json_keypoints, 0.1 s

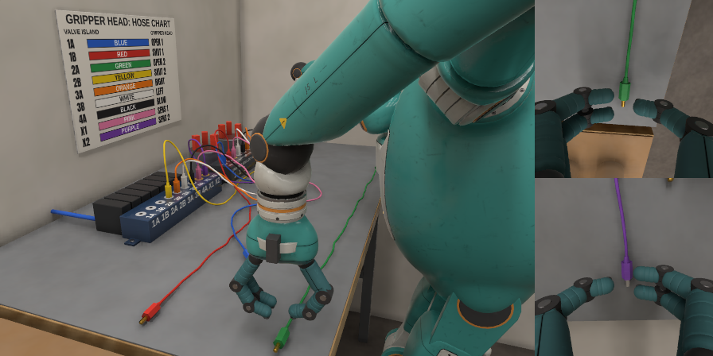R 497 -567 39, 1 0 -100, 100 4 1, 20, tips 0 -19 129, 12 18 131, -12 18 131. L 218 439 43, 0 -1 -100, -100 -5 0, 20, tips 0 19 130, 12 -18 131, -12 -18 130. Base. Camera 68 878 391, 34 -88 -32, -93 -36 -1
{"right": {"points": [495.8, -567.2, 159.4, 476.4, -568.1, 39.3, 516.7, -566.5, 39.5], "thumb": [0.0, -19.2, 129.3], "index": [11.5, 18.1, 131.1], "middle": [-11.5, 18.3, 130.8]}, "left": {"points": [217.8, 440.5, 162.6, 198.1, 438.3, 42.6, 237.7, 440.1, 42.6], "thumb": [0.0, 18.6, 129.6], "index": [11.5, -18.3, 130.6], "middle": [-11.5, -18.0, 130.3]}, "base": [0.0, 0.0, 0.000]}

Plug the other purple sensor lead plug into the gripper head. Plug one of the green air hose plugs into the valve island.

{"right": {"points": [498.6, -566.1, 145.4, 479.0, -567.1, 25.3, 519.7, -565.4, 25.5], "thumb": [0.0, -18.5, 129.2], "index": [11.5, 18.2, 131.0], "middle": [-11.5, 18.6, 130.8]}, "left": {"points": [216.9, 440.1, 151.6, 197.1, 438.1, 31.6, 236.8, 439.6, 31.6], "thumb": [0.0, 19.4, 128.9], "index": [11.5, -18.7, 131.1], "middle": [-11.5, -18.5, 130.1]}, "base": [0.0, -0.1, 0.000]}
